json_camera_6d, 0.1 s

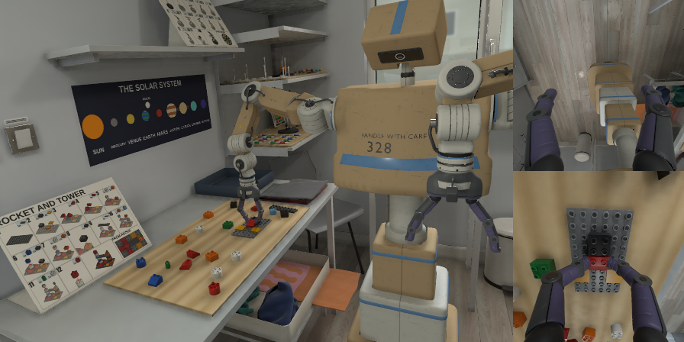R -18 191 1358, 10 96 27, 88 4 -46, 19, tips 0 -18 146, 0 17 146. L 387 137 694, 10 96 27, -87 -5 48, 126, tips 0 75 146, 0 -74 147. Base. Camera 591, -10 -96 -27
{"right": {"position": [-0.018, 0.191, 1.358], "rotation": [0.454, -0.290, 0.843, 0.885, 0.036, -0.464], "gripper": 0.019, "thumb": [0.000, -0.018, 0.146], "index": [0.000, 0.017, 0.146]}, "left": {"position": [0.387, 0.137, 0.694], "rotation": [-0.474, 0.287, -0.832, -0.875, -0.046, 0.482], "gripper": 0.126, "thumb": [0.000, 0.075, 0.146], "index": [0.000, -0.074, 0.147]}, "base": [0.000, 0.000, 0.000]}

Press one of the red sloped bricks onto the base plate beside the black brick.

{"right": {"position": [-0.018, 0.193, 1.358], "rotation": [0.458, -0.287, 0.842, 0.884, 0.044, -0.465], "gripper": 0.004, "thumb": [0.000, -0.001, 0.139], "index": [0.000, -0.008, 0.134]}, "left": {"position": [0.387, 0.137, 0.694], "rotation": [-0.474, 0.287, -0.832, -0.875, -0.046, 0.482], "gripper": 0.126, "thumb": [0.000, 0.075, 0.146], "index": [0.000, -0.074, 0.147]}, "base": [0.000, 0.000, 0.000]}
